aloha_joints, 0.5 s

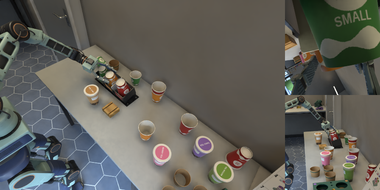R joints -44 71 -27 80 -53 65 -26, 626 0 139, 33 -90 -28, 93 26 25, 77. Torso joints 406. Base. Camera 175 -659 915, 49 40 -78, 69 -72 6
[-0.770, 1.234, -0.470, 1.399, -0.925, 1.130, -0.453, 0.56, 0.406, 0.000, 0.000, 0.000]

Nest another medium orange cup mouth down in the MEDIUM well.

[-0.825, 1.082, -0.490, 1.541, -0.944, 1.138, -0.468, 0.55, 0.405, 0.000, 0.000, 0.000]
